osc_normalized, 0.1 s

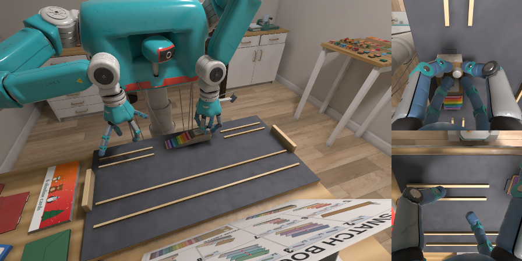R 345 -143 102, 0 0 -100, 71 71 0, 45, tips 0 -29 123, 96 0 108, 0 29 123, -96 0 108. L 360 126 72, 0 0 -100, 71 71 0, 22, tips 0 18 123, 17 0 123, 0 -17 123, -17 0 123. Base. Camera 825 -70 495, -72 23 -65, 31 95 -1

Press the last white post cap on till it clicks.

[0.000, 0.000, 0.000, 0.000, 0.000, 0.000, 0.27, 0.000, 0.000, 0.000, 0.000, 0.000, 0.000, 0.000, 0.000, 0.000, 0.000, 0.000, 0.000, 0.000, 0.000, 0.000, 0.000, 0.000, 0.000, 0.61, 0.000, 0.000, 0.000, 0.000, 0.000, 0.000, 0.000, 0.000, 0.000, 0.000, 0.000, 0.000, 0.000, 0.000, 0.000]
